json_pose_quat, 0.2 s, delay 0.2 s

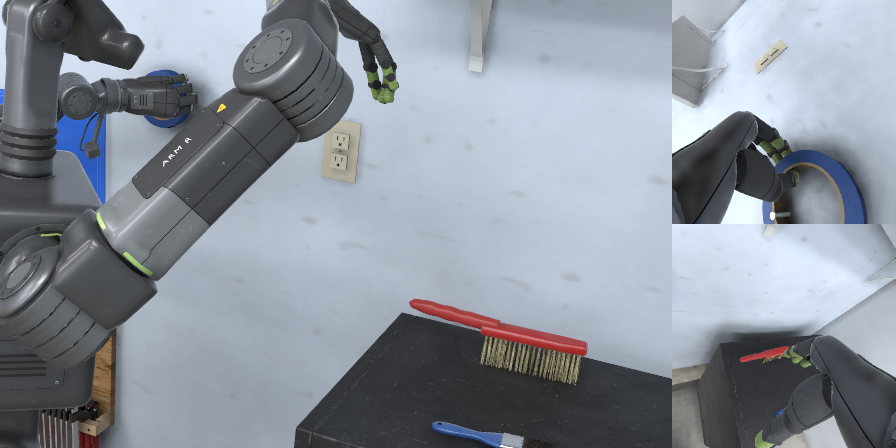R 434 39 411, 0 0 -100, 100 0 0, 96, tips 15 -12 123, 21 106 124, 4 106 125, -13 107 122, -28 104 102. L 351 604 287, 71 71 0, -71 71 0, 14, tips 15 -30 125, 21 -59 126, 4 -58 125, -12 -50 120, -28 -54 109. Camera -60 -1067 602, 40 87 -30, 92 -39 10
{"right": {"position": [0.434, 0.039, 0.411], "rotation": [0.001, 0.707, 0.707, 0.000], "gripper": 0.096, "thumb": [0.015, -0.012, 0.123], "index": [0.021, 0.106, 0.124], "middle": [0.004, 0.106, 0.125], "ring": [-0.013, 0.107, 0.122], "little": [-0.028, 0.104, 0.102]}, "left": {"position": [0.351, 0.604, 0.287], "rotation": [0.654, -0.270, 0.653, 0.270], "gripper": 0.014, "thumb": [0.015, -0.030, 0.125], "index": [0.021, -0.059, 0.126], "middle": [0.004, -0.058, 0.125], "ring": [-0.012, -0.050, 0.120], "little": [-0.028, -0.054, 0.109]}}

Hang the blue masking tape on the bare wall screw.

{"right": {"rotation": [0.000, 0.707, 0.707, 0.000]}, "left": {"rotation": [0.653, -0.270, 0.653, 0.270], "gripper": 0.030, "thumb": [0.015, -0.021, 0.124], "index": [0.020, -0.070, 0.125], "middle": [0.004, -0.069, 0.125], "ring": [-0.012, -0.065, 0.121], "little": [-0.028, -0.072, 0.109]}}
